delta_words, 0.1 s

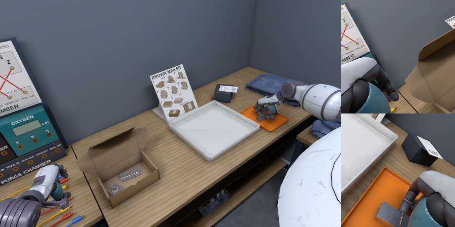R 480 802 1035, 1 100 -1, -57 1 82, 13, tips 24 35 133, 26 82 135, 8 56 79. L -431 623 491, -1 89 45, 30 43 -85, 30, tips 21 -23 153, 22 -93 154, 9 -54 93. Base. Camera 808, -5 57 82, 100 9 0

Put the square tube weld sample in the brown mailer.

R up 3 close 13t501508497i501491497m500500500 L right 0 close 1t500501500i500500500m500500500 B500500500
